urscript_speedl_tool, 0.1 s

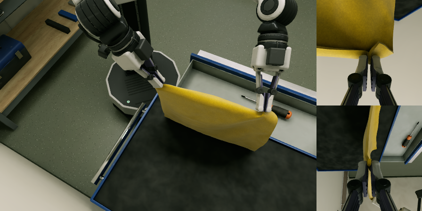R -29 515 355, 48 86 -15, 37 -4 93, 3. L 221 516 276, -12 56 -82, 99 0 -14, 3. Camera 1766, -5 88 48, 100 5 0

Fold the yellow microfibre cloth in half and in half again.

speedl(in_tool([-0.034, 0.045, -0.079, -0.11, 0.05, 0.00]), a=5) # right
rq_move(255) # right
speedl(in_tool([-0.042, 0.008, -0.097, 0.03, 0.19, -0.03]), a=5) # left
rq_move(255) # left
